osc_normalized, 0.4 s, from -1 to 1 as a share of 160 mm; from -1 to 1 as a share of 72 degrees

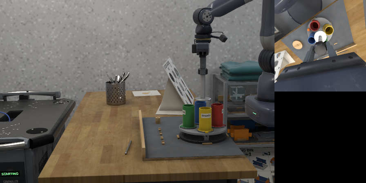R 389 64 296, 0 0 -100, 26 97 0, 41. Base. Camera 752 1704 534, -5 -98 -19, -100 6 -3

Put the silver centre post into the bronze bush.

[-0.014, -0.020, -0.079, 0.000, 0.000, 0.000, 0.43, 0.000, 0.000, 0.000]
